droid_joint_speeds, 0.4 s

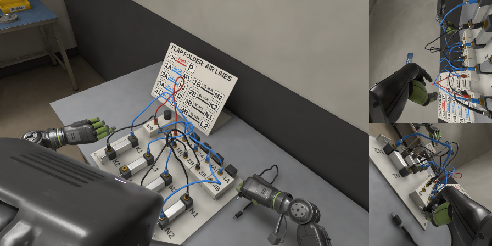R joints -12 52 10 111 95 -54 -70, 420 -303 86, 43 16 -89, 37 86 34, 2, tips 16 33 124, 16 57 125, 7 45 63, -10 42 56, -22 42 51. L joints 17 61 -26 107 -30 31 38, 503 199 206, 84 -42 -35, 24 85 -47, 17, tips 15 -24 125, 15 -70 125, 7 -44 74, -10 -40 66, -21 -39 59. Torso joints 460. Base. Camera -16 -129 826, 70 8 -71, 17 -98 6

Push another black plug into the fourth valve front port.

[0.17, -0.03, -0.17, 0.04, 0.04, -0.13, -0.58, 1.00, 0.000, 0.000, 0.000, 0.000, 0.000, 0.000, 0.000, 0.000, 0.000, 0.000, 0.000, 0.000, 0.000, 0.000, 0.000, 0.00, 0.00, 0.00, 0.00, 0.00, 0.00, 0.00, 0.82, 0.000, 0.000, 0.000, 0.000, 0.000, 0.000, 0.000, 0.000, 0.000, 0.000, 0.000, 0.000, 0.000, 0.000, 0.000, 0.000, 0.000, 0.000, 0.000]
